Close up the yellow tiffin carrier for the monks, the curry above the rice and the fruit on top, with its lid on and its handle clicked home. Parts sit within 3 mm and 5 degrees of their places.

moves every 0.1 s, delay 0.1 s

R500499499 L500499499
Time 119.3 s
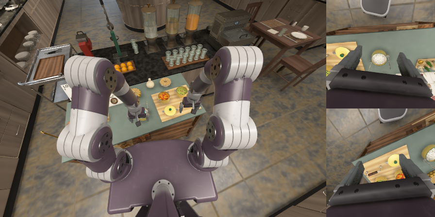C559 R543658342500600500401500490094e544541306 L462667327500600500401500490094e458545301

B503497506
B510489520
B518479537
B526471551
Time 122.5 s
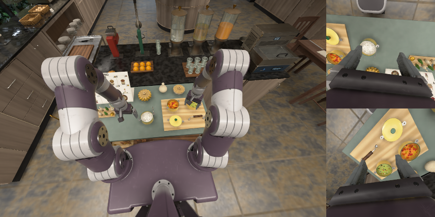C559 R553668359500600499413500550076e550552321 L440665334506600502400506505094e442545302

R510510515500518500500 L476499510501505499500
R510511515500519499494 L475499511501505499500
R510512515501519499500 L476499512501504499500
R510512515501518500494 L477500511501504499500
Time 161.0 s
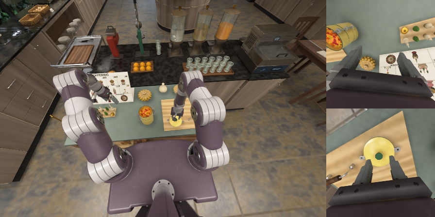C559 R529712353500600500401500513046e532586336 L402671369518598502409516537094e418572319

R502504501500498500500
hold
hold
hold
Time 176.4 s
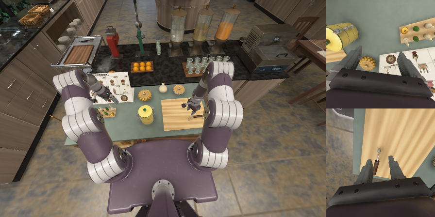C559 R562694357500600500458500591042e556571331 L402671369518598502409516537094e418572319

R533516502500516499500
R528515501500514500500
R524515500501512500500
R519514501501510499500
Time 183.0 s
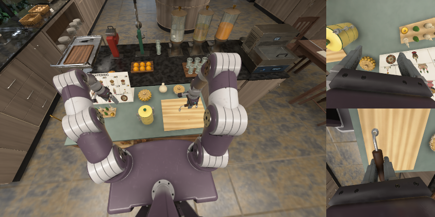C559 R543670359501600500476500597020e543554321 L402671369518598502409516537094e418572319

R457489500500496501500
R456491499500496501500
R456493498500496501500
R456495498500496501500
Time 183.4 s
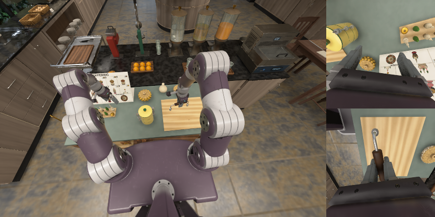C559 R526667359501600500471500596020e533553319 L402671369518598502409516537094e418572319

R455497499500496501500
R455499500500496501500
R457501500500496501500
R458502500500496501500
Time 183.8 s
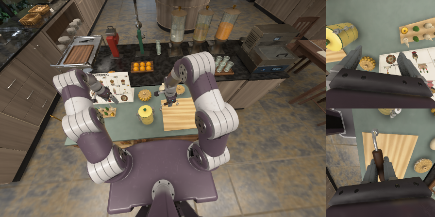C559 R507666359501600500465500594020e522555318 L402671369518598502409516537094e418572319

R457503499500496501500
R457504498500496501500
R460505499500496501500
R463505500500496501500
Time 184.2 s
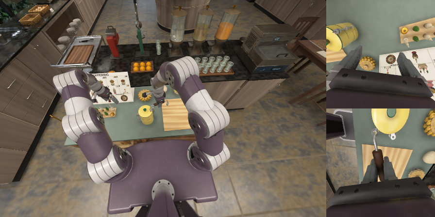C559 R489668359501600500460501592020e512560318 L402672369518598502409516537094e418572319

R467505501
R471505501501499501500
R475506501501499501500
R477506501
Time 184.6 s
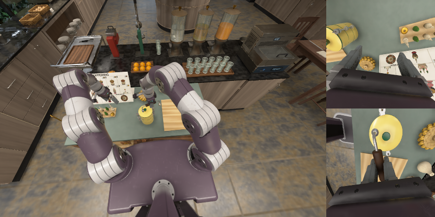C559 R474671359501600500457501590020e505566319 L402672369518598502409516537094e418572319

R481505501
R485504501
R488503500
R491502499
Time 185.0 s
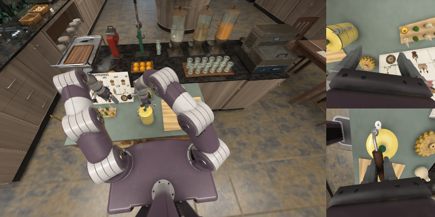C559 R467673360501600500457500590020e501570319 L402672369518598502409516537094e418572319

R494500500
R497500499
hold
hold
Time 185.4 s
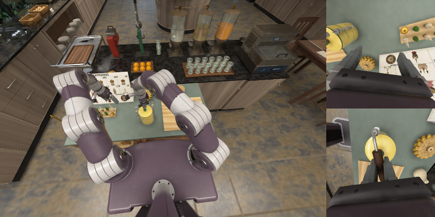C559 R464673360501600500457500590020e500572319 L402671369518598502409516537094e418572319

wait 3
R502499499
R503499499
hold
hold
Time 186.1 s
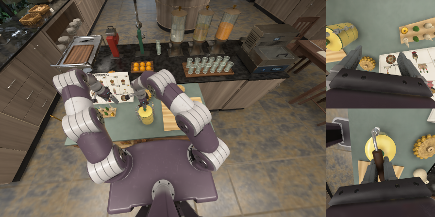C559 R464673360500600500457500590020e500571319 L402672369518598502409516537094e418572319

hold
R501500499
R500501499
R500503499
R500504499
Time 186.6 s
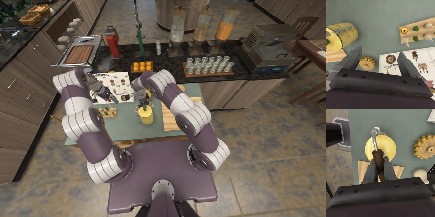C559 R464674360500600500457500590020e499572319 L402672369518598502409516537094e418572319

R501505498
R501506498
R501504498
R502502499
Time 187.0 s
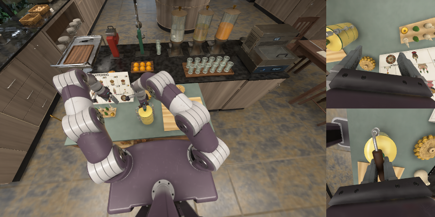C559 R464677360500600500457500590020e499574320 L402672369518598502409516537094e418572319

R502500499
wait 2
R501500499
hold
R501502499
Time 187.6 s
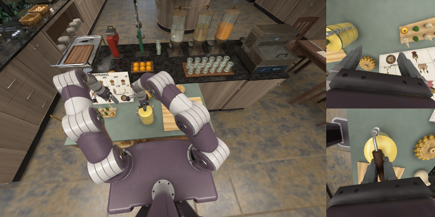C559 R464678360500600500457500590020e499574320 L402671369518598502409516537094e418572319

R501503499
R501504499
R501504499
R501504498
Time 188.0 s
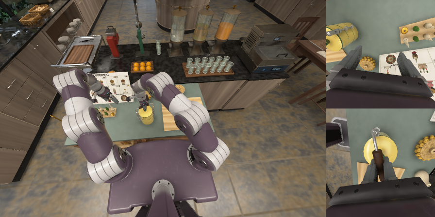C559 R464679360500600500457500590020e498576320 L402672369518598502409516537094e418572319

R501504499
R501504499
R501503499
R501502499
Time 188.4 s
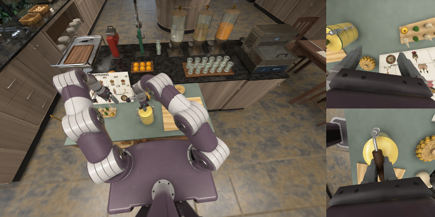C559 R464682360500600500457500590020e498577321 L402671369518598502409516537094e418572319

hold
R501501499
hold
hold
R501502499
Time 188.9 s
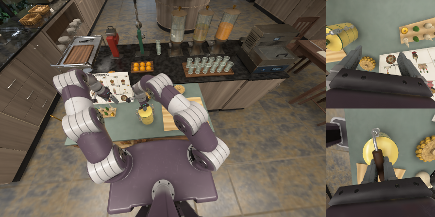C559 R464682360500600500457500590020e498578321 L402672369518598502409516537094e418572319

hold
R501503499
R501504499
R501505499
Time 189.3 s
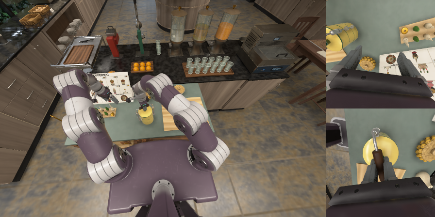C559 R464682360500600500457500590020e497578321 L402671369518598502409516537094e418572320

R501506499
R501507499
hold
R501508499
hold
R501509499
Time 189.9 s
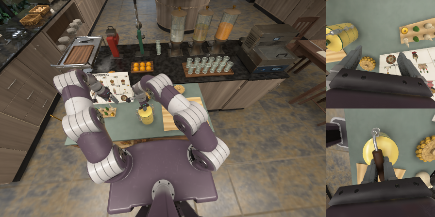C559 R463682361500600500457500590020e497578322 L402671370518598502409516537094e417573320

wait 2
R501507499
R501506499
R501504499
R501502499
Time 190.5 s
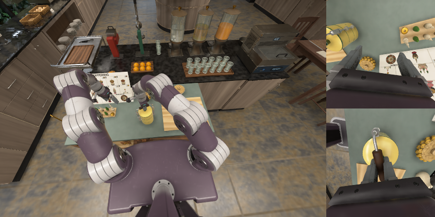C559 R464682360500600500457500590020e497578322 L402671370518598502409516537094e418572320

R501500499
R501499499
R501497499
R501496499
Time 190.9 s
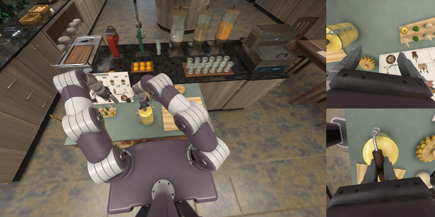C559 R464682360500600500457500590020e498577321 L402671369518598502409516537094e418572319

R501495499
R501494499
R501494499500500500490
R501494499500500501491
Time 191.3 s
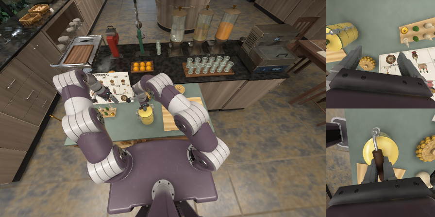C559 R464682359501600500456501590019e498577320 L403671369518598502409516537094e418572319

R501494499501500501491
hold
R501494499500500500500
hold
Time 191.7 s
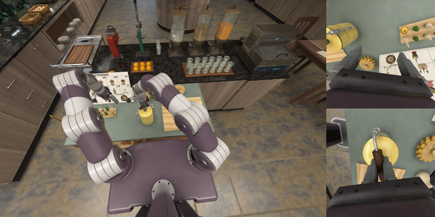C559 R464681359500600500456501590019e498577320 L403671369518598502409516537094e418572319

hold
hold
hold
hold
hold
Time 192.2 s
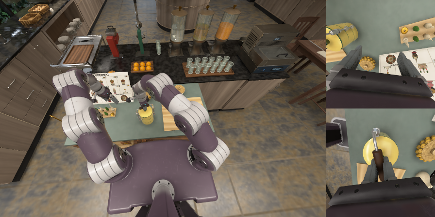C559 R464681359500600500457500590019e498577320 L403671369518598502409516537094e418572319

hold
R501496499
R501497499
R502498499
hold
R502499499
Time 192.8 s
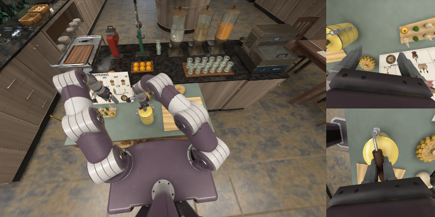C559 R464682360500600500457500590019e498577321 L403671369518598502409516537094e418572319

R501500499500500500515
R501500499500500500513
hold
R502500498
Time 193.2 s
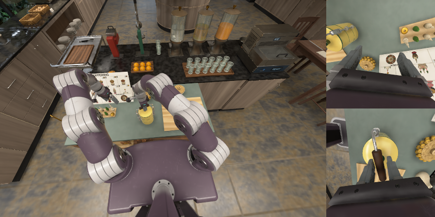C559 R464682360500600500457500590032e498578321 L402672369518598502409516537094e418572319

R502500498500500500518
hold
hold
hold
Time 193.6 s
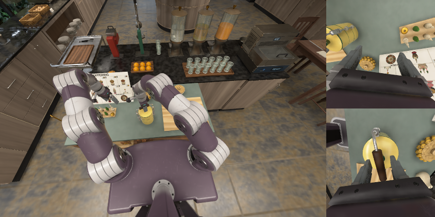C559 R464682360500600500457500590050e498578321 L402672369518598502409516537094e418572319

hold
R501497499
R502495499
R502492498
R502489498
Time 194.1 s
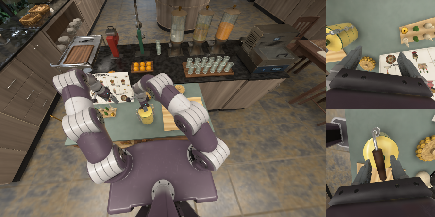C559 R464680360500600500457500590050e498576321 L402672369518598502409516537094e418572319

R501486498
R501483498
R502478497
R503475496500500500507
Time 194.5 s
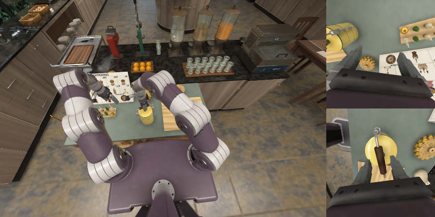C559 R464673359500600500457500590050e500571319 L402672369518598502409516537094e418572319

R505474495
R508474492500499500506
R511476490500497500500
R514479487500495500506
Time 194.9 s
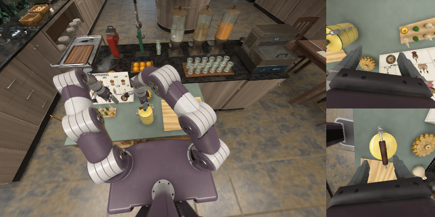C559 R468661356500600501454499589069e504562315 L402672369518598502409516537094e418572319

R517482484500493500500
R518486482499492499506
R519489481499492499500
R520491480500492500507
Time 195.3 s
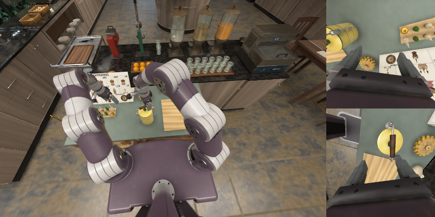C559 R475656349500600501444499583082e509553309 L402672369518598502409516537094e418572319

R520494480500492500500
R521496480500492500506
R520497480499493499500
R518497481499493499506
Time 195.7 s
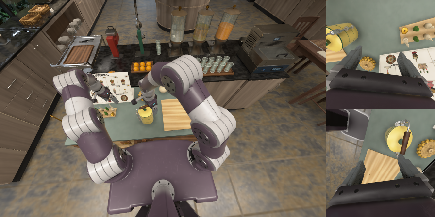C559 R482654341500600501436499577088e514547304 L402671369518598502409516537094e418572319

R517497484500494500500
R515498487500495500500
R512498489500496500500
R509499491499497500500
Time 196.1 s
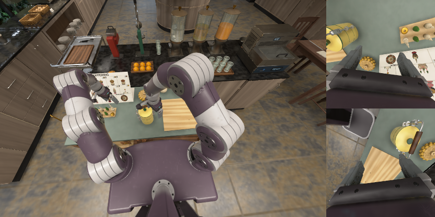C559 R488654335499600501429499571094e518544300 L402671369518598502409516537094e418572319

R506499494499498499500
R504499496500498499500
hold
hold
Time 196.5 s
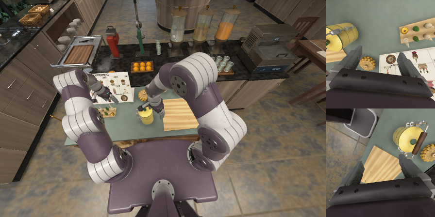C559 R490654334500600501428500569094e519543299 L402672369518598502409516537094e418572319

hold
hold
hold
hold
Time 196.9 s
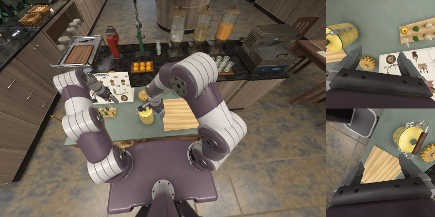C559 R489654334500600501428500569094e519543299 L402671369518598502409516537094e418572319

hold
hold
hold
hold
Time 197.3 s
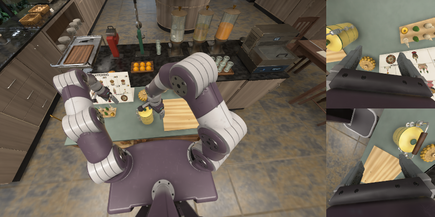C559 R489654334500600501428500569094e519543299 L402672369518598502409516537094e418572319

done
